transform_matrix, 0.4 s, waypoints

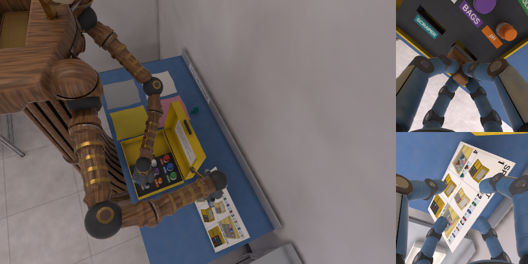R 544 -575 1241, 6 16 -98, 99 -10 5, 79, tips 0 -49 179, 50 0 179, 0 49 179, -50 0 179. L 236 -372 951, -6 4 -100, 98 17 -5, 10, tips 0 14 178, 20 0 178, 0 -15 178, -18 0 179. Base. Camera 289 -859 2392, 21 46 -86, 97 -24 11
right matrix: 0.088 0.994 0.064 0.544 0.982 -0.097 0.162 -0.575 0.168 0.048 -0.985 1.241; gripper: 0.079; thumb: 0.000 -0.049 0.179; index: 0.050 0.000 0.179; middle: 0.000 0.049 0.179; ring: -0.050 0.000 0.179
left matrix: -0.167 0.984 -0.061 0.236 0.985 0.170 0.038 -0.372 0.048 -0.054 -0.997 0.951; gripper: 0.010; thumb: 0.000 0.014 0.178; index: 0.020 0.000 0.178; middle: 0.000 -0.015 0.178; ring: -0.018 0.000 0.179
base: 0.000 0.000 0.000

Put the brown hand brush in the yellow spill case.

right matrix: 0.090 0.994 0.060 0.544 0.982 -0.098 0.162 -0.575 0.167 0.044 -0.985 1.241; index: 0.049 0.000 0.179; middle: 0.000 0.050 0.179; ring: -0.051 0.000 0.179
left matrix: -0.172 0.983 -0.057 0.238 0.984 0.174 0.033 -0.373 0.042 -0.050 -0.998 0.941; gripper: 0.000; thumb: 0.000 0.002 0.171; index: 0.000 0.001 0.166; middle: 0.000 0.003 0.167; ring: 0.002 0.000 0.167
